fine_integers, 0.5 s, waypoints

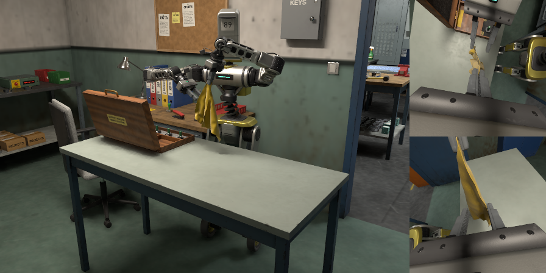R 404 -10 297, 13 81 -57, 99 -16 0, 40. L 415 67 386, -5 -34 -94, -99 16 0, 2. Base. Camera 2037 950 680, -83 -47 -30, -49 87 -1
40373,-1011,29658,-17936,-15303,-9341,3972,41503,6740,38575,18474,-21799,3292,179,0,0,0

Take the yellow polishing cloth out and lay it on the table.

40419,-5859,25803,-18091,-15503,-9040,3972,41488,6712,38581,18485,-21796,3286,0,-1,1,2
